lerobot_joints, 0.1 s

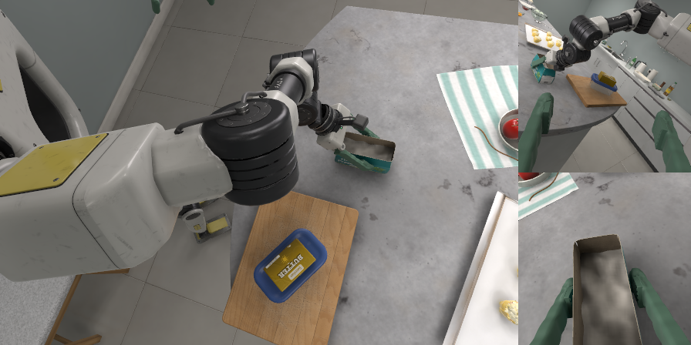R joints 103 21 -127 81 -68 -36 21, 667 -376 49, 50 -49 -71, -70 -71 0, 63. L joints 44 50 -32 115 -48 30 -104, 433 107 278, 0 -99 -12, -93 -4 38, 124. Torso joints 572. Camera 382 -550 786, 2 34 -94, 88 -45 -15
{"right_j1.pos": 103.1, "right_j2.pos": 20.7, "right_j3.pos": -127.1, "right_j4.pos": 80.7, "right_j5.pos": -68.1, "right_j6.pos": -36.2, "right_j7.pos": 20.6, "right_grip.pos": 51, "left_j1.pos": 43.8, "left_j2.pos": 50.0, "left_j3.pos": -31.6, "left_j4.pos": 114.7, "left_j5.pos": -48.2, "left_j6.pos": 29.8, "left_j7.pos": -104.2, "left_grip.pos": 100, "t1.pos": 572.1}

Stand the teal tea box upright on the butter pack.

{"right_j1.pos": 104.1, "right_j2.pos": 21.0, "right_j3.pos": -126.6, "right_j4.pos": 81.7, "right_j5.pos": -69.2, "right_j6.pos": -35.9, "right_j7.pos": 20.9, "right_grip.pos": 46, "left_j1.pos": 43.8, "left_j2.pos": 50.0, "left_j3.pos": -31.6, "left_j4.pos": 114.8, "left_j5.pos": -48.2, "left_j6.pos": 29.8, "left_j7.pos": -104.2, "left_grip.pos": 100, "t1.pos": 572.1}
